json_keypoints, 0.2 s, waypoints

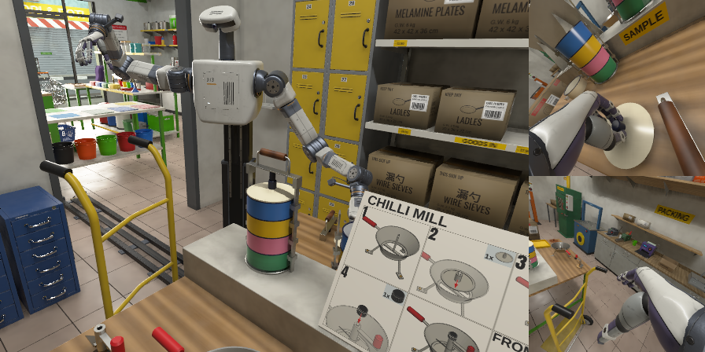R 384 -385 587, 20 36 -91, 98 -4 20, 96, tips 15 -12 123, 21 106 124, 4 106 125, -13 107 122, -28 104 102. L 427 594 32, 11 1 -99, -99 -5 -11, 17, tips 15 -30 125, 21 -61 126, 4 -62 125, -13 -56 122, -28 -61 109. Base. Camera 1531 521 638, -92 -21 -34, -23 97 2
{"right": {"points": [360.1, -428.3, 695.8, 327.3, -382.1, 575.1, 440.9, -387.1, 598.1], "thumb": [15.0, -12.0, 123.1], "index": [21.1, 105.7, 124.2], "middle": [4.0, 106.2, 125.3], "ring": [-12.5, 106.7, 121.6], "little": [-28.1, 104.4, 102.2]}, "left": {"points": [413.2, 593.3, 151.0, 408.5, 593.3, 29.7, 445.0, 595.1, 33.8], "thumb": [15.0, -29.7, 124.8], "index": [21.1, -60.7, 126.1], "middle": [4.4, -62.3, 125.3], "ring": [-12.6, -56.1, 122.0], "little": [-27.7, -60.5, 109.3]}, "base": [0.0, 0.0, 0.000]}

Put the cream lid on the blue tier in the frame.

{"right": {"points": [360.6, -427.8, 695.4, 327.7, -381.6, 574.8, 441.3, -386.6, 597.6], "index": [21.1, 105.6, 124.3], "middle": [3.9, 106.2, 125.3], "ring": [-12.6, 106.7, 121.6]}, "left": {"points": [413.2, 593.7, 149.9, 416.6, 594.0, 29.5, 437.2, 595.0, 31.9], "thumb": [16.1, -44.6, 120.6], "index": [20.2, -52.1, 123.4], "middle": [4.4, -60.1, 125.0], "ring": [-12.6, -56.0, 122.0], "little": [-27.4, -58.7, 109.3]}}
